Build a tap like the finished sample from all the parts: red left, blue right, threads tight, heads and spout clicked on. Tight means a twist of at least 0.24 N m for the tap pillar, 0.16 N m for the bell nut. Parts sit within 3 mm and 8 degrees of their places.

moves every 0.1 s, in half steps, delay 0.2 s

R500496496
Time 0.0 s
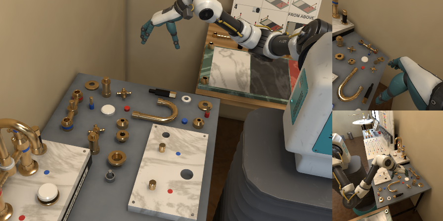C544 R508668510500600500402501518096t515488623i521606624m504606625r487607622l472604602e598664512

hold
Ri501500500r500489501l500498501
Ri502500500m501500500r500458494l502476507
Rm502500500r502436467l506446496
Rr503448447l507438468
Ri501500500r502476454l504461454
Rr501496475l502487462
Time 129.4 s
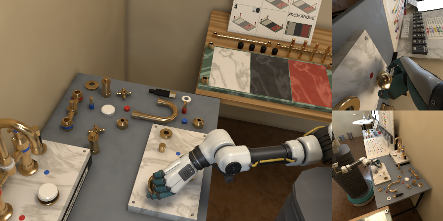C544 R511719401437571532454500411047t515504624i515589626m506543574r490540566l479539560e629674409

hold
R500498498
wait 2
Rt500512500i500490500
hold
Rt500511500i500490500
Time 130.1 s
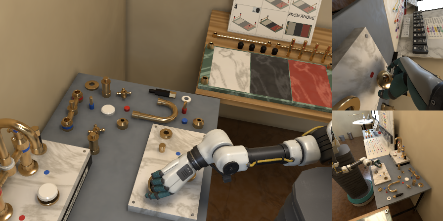C544 R510720402437571532454500411047t515504624i515589626m506543574r490540566l479539560e627675409

Rt500497500i500489500
Rt500501500i500498500
Rt500507499i500494499m500500498r500500498l500500498
Rt501515498i501491498m500500497r500500497
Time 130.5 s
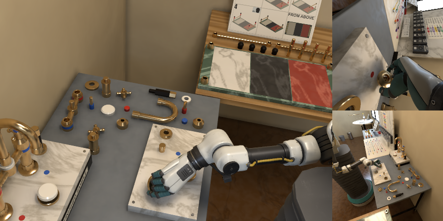C544 R510720402437571532454500411035t515512625i515579626m506543574r490540566l479539560e627674409

Ri501490498m500500497l501500497
Rt501516498i502487498m500500497r500500497l501501497
Ri501486498m500500497r500500497
Rm500500497l500500498
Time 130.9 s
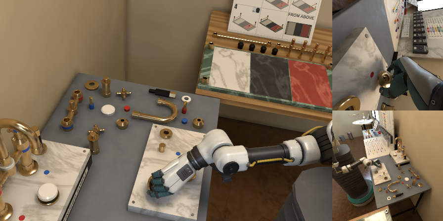C544 R510720402437571532454500411033t515513624i515578625m506543572r490540564l479539558e627674409

Rm500500497r500500497l500500498
hold
Rt500514498m500500497r500501497l500501498
R498496498500500498500
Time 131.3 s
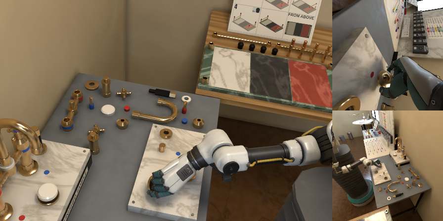C544 R510720402437571532454500411033t515513624i515578625m506543567r490540560l479540554e627675409

R500492498498500494500m500500497r500501498l500501498
R500486498494500488500
R502482498490500484500
R500482500488500478500m500501499r500501499l500501499
R498482502486500476500
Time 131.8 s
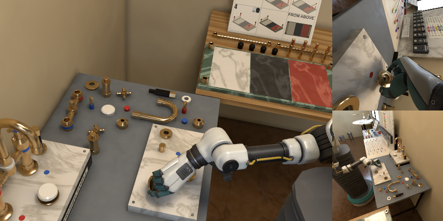C544 R510720402440574531454500411032t515513624i515578625m506543564r490541557l478541552e626674411

R494482502484500474500
R492486504484500474500m500501499r499502499
R490488502486500474500
R492488502486500474500
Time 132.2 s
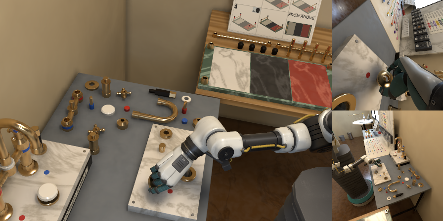C544 R510717402452585523454499411033t515513624i515578625m506544563r490542556l478542551e621672418

R492488502486498474500
R492490504484500474500
R492492504484500474500
R492494504484500474500
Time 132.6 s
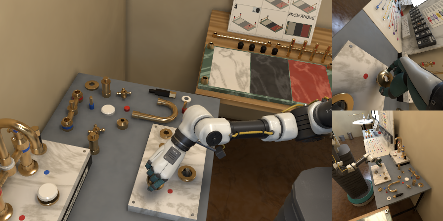C544 R509715403468594514454498411033t515513624i515578625m506545562r489543555l478542551e612669424

R490496502486500474500
R490500502486500474500
R492502502486500474500t499514498i502486498
R492500504486500474500
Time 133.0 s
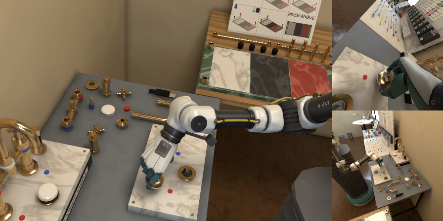C544 R508715403483598505454497411033t515513624i515578625m506545562r489543555l478542551e603667426

R492498502486500478500
R494498500488500480500
R496500500492500486500
R498500498496500490500
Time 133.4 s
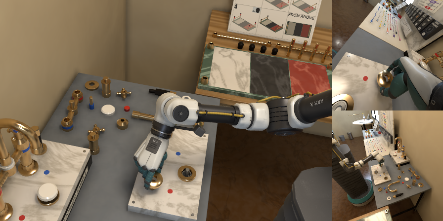C544 R507716404502600494453496412033t514513624i515578625m506545562r489543555l478542551e594666425

hold
hold
R500496500500500500500
hold
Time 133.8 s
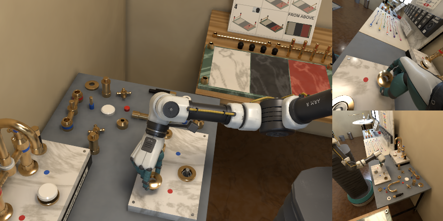C544 R507716404510599490453496412033t514513624i515578625m506545562r489543555l478542551e589666423

Rt501514499
R502496498
hold
hold
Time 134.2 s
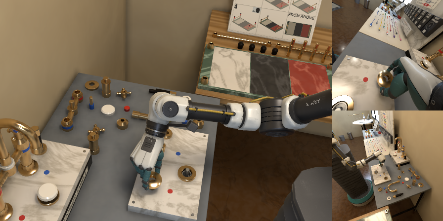C544 R506716404510599490453496412033t514513624i515578625m506545562r489543555l478542551e589666423

hold
hold
R502496498t502514498
hold
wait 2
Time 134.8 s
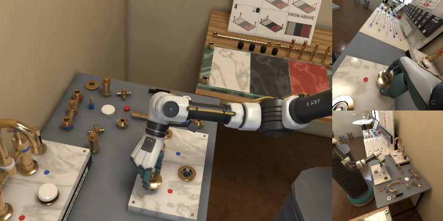C544 R507716404510599490453496412033t514513624i515578625m506545562r489543555l478542551e589666423

R502500498
R502502498
R502504498
R502504498
R502504498
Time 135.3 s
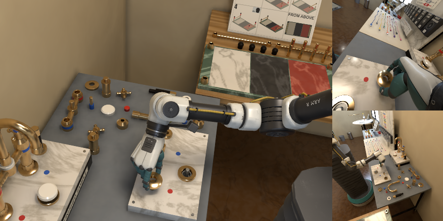C544 R507717404510599490453496412033t515513624i515578625m506545562r489543555l478542551e589666423

R502504498
R500504498
R498504498
R498504498
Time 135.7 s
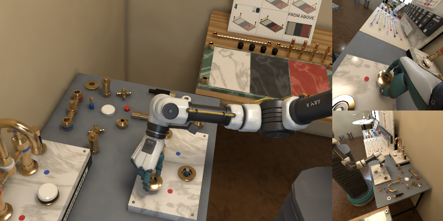C544 R507718404510599490453496412033t515513624i515578625m506545562r489543555l478542551e589666423

R500504498
hold
hold
hold
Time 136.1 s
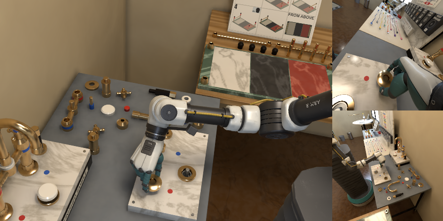C544 R507720404510599490453496412033t515513624i515578625m506545562r489543555l478542551e589667422

R500502500
R502506500
R502508498
R502508498
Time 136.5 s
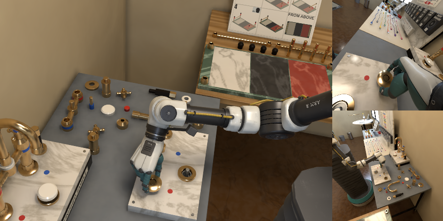C544 R507721404510599490453496412033t515513624i515578625m506545562r489543555l478542551e589667422

R502508498
R502504496
R502502496
R502500498
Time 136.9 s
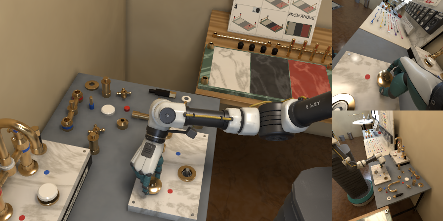C544 R507723404510599490453496412033t515513624i515578625m506545562r489543555l478542551e588667421

R502500498
R502498498
hold
hold
Rt501507499i501493499
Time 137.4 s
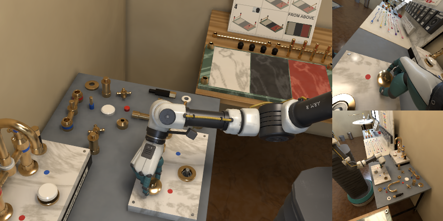C544 R507724404510599490453496412033t515513624i515578625m506545562r489543555l478542551e588667420

Rt500499500i500499500
Rt500498500i500502500
R502498498t500496500i500504500
Rt500491500i500509500m500499503r500499502l500499501
Rt500490500m500499506r501496504l501497503
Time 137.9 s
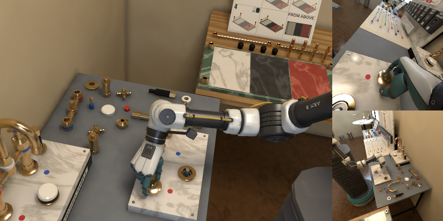C544 R507724404510599490453496412035t515512624i515580625m506545562r489543555l478542551e588667420

Rt500491500r500499505l500499504
Rt500494500m500500506r500499503l501499503
Rt500496500m500500506r500500506l501500506
hold
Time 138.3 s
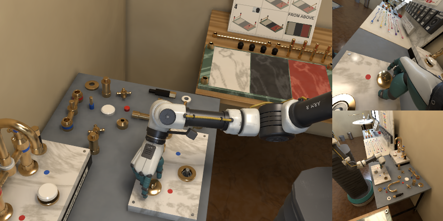C544 R507724404510599490453496412047t515504624i515588625m506544568r490541560l478540554e588667420

Rm500500503r500499505
Rt500499500m500500502r500500502
Rt500501500
hold
Rt500502500
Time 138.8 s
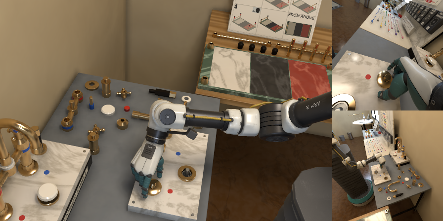C544 R507724404510599490453496412049t515502624i515588625m506544574r490540566l479540559e588667420

R500496498
R500488498t500502500
R500474498t500503500
R498452500500502500500
R494436504500506502500
R482442510502518502500
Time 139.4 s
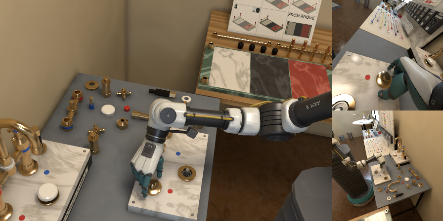C544 R507722404510599490453496412047t515504624i515588625m506544574r490540566l479540559e589667421

R470458516504528502500
R462474520506534502500
R462480522506536502500
R464482522506538502500
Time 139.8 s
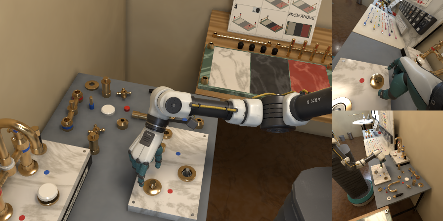C544 R504712406508599490443497418046t515505624i515588625m506544574r490540566l479540559e590664426

R466482522506538502500
R466482522506538502500
R466484522506538502500
R464484520508538502500
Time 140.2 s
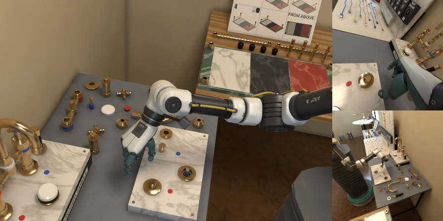C544 R497709410506600492427499432046t515505624i515588625m506544574r490540566l479540559e589664426

R464484520508536502500
R462482520506536502500
R462482522506536502500
R462486524506538502500
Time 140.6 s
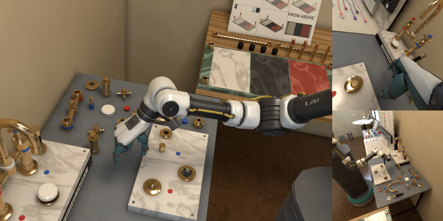C544 R489706415503600495410500456046t515505624i515588625m506544574r490540566l479540559e587665423

R460488530506538502500
R456494536506538502500
R452500544504538500500
R450508546502536500500
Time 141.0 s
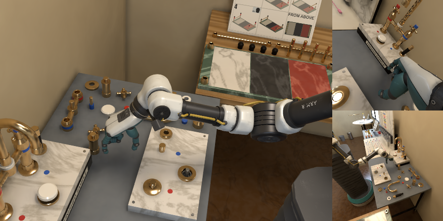C544 R482704420501600498403501477046t515505624i515588625m506544574r490540566l479540559e582666418

R448510550502536500500
R448512548502538500500
R446510548502538502500
R450508544502534502500
